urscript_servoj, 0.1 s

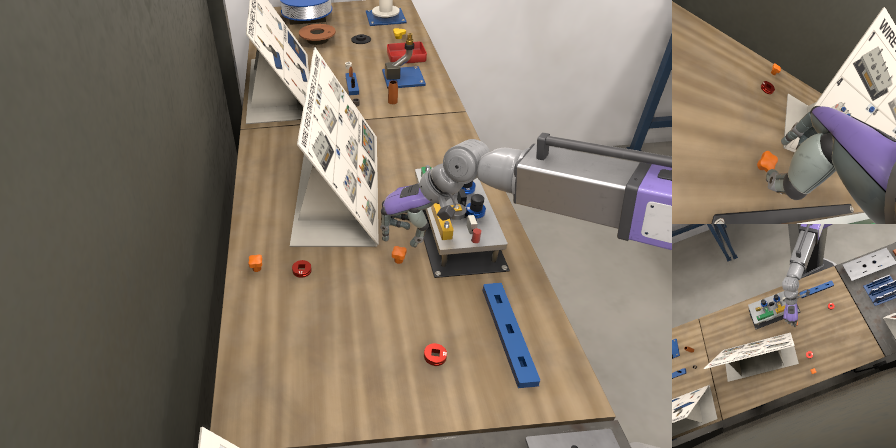R joints 49 81 143 15 -47 -24, 557 -510 63, 0 1 -100, 85 -52 0, 23, tips 15 19 122, 15 76 123, 6 36 87, -8 32 78, -18 32 70. Torso joints 708. Base. Camera 815 267 834, -12 -74 -67, -98 20 -5
servoj([0.8573, 1.4197, 0.143, 0.2611, -0.8169, -0.4261])
rq_move(193)
set_thumb([0.015, 0.019, 0.122])
set_index([0.015, 0.076, 0.123])
set_middle([0.006, 0.036, 0.087])
set_ring([-0.008, 0.032, 0.078])
set_little([-0.018, 0.032, 0.070])
set_torso([0.708])
set_base([0.000, 0.000, 0.0000])

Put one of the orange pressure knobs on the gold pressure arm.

servoj([0.8585, 1.4053, 0.144, 0.2657, -0.8023, -0.4341])
rq_move(192)
set_middle([0.006, 0.036, 0.086])
set_little([-0.018, 0.033, 0.070])
